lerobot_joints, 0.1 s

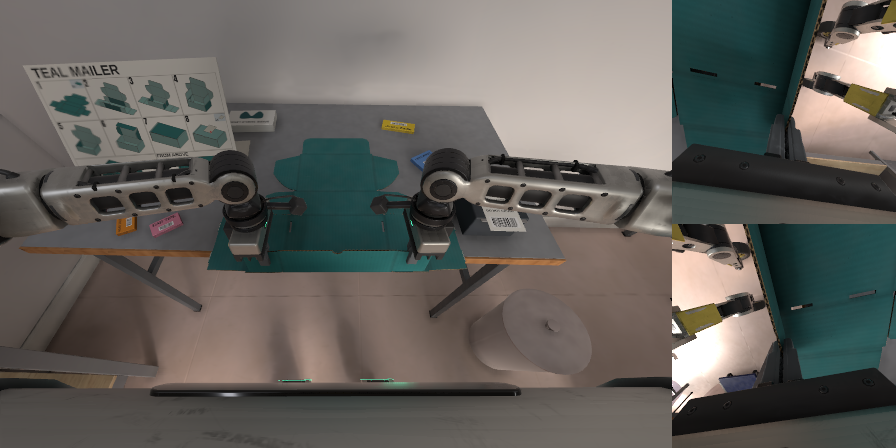R joints 65 45 -90 114 73 -84 -21, 339 -157 61, -13 0 -99, 99 1 -13, 2. L joints 65 43 -90 113 73 -84 -18, 337 147 59, -13 0 -99, -99 -1 13, 2. Torso joints 461. Base. Head 0 56. Camera 111 0 521, 56 0 -83, 0 -100 0
{"right_j1.pos": 65.2, "right_j2.pos": 45.0, "right_j3.pos": -90.2, "right_j4.pos": 113.7, "right_j5.pos": 73.5, "right_j6.pos": -83.6, "right_j7.pos": -20.7, "right_grip.pos": 2, "left_j1.pos": 64.6, "left_j2.pos": 43.1, "left_j3.pos": -89.9, "left_j4.pos": 113.3, "left_j5.pos": 73.0, "left_j6.pos": -84.0, "left_j7.pos": -18.4, "left_grip.pos": 2, "t1.pos": 460.6, "forward.pos": 0.0, "left.pos": 0.0, "turn_left.pos": 0.0, "pan.pos": -0.1, "tilt.pos": 56.1}

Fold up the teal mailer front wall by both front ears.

{"right_j1.pos": 64.8, "right_j2.pos": 47.5, "right_j3.pos": -92.1, "right_j4.pos": 120.7, "right_j5.pos": 64.8, "right_j6.pos": -81.4, "right_j7.pos": -15.0, "right_grip.pos": 1, "left_j1.pos": 63.8, "left_j2.pos": 45.0, "left_j3.pos": -91.5, "left_j4.pos": 120.3, "left_j5.pos": 64.0, "left_j6.pos": -83.0, "left_j7.pos": -12.4, "left_grip.pos": 0, "t1.pos": 459.4, "forward.pos": 0.0, "left.pos": 0.0, "turn_left.pos": 0.0, "pan.pos": -0.1, "tilt.pos": 56.0}
